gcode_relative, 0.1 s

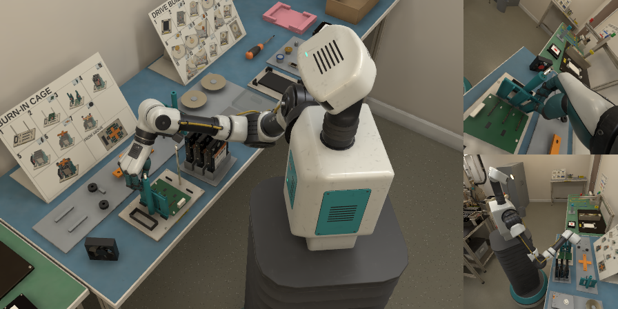R 445 -286 968, 2 5 -100, 60 80 5, 4, tips 16 36 124, 24 55 126, 8 54 126, -10 42 56, -22 42 51. Base. Camera 259 680 2154, -6 -67 -74, -100 8 1

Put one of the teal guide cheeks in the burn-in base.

G91 G1 X0.0 Y0.0 Z0.0 A0.0 B0.0 C0.0 S7.7
M100 (thumb) 0.5 -2.4 0.1
M100 (index) 0.1 2.8 0.1
M100 (middle) 0.2 2.7 0.2
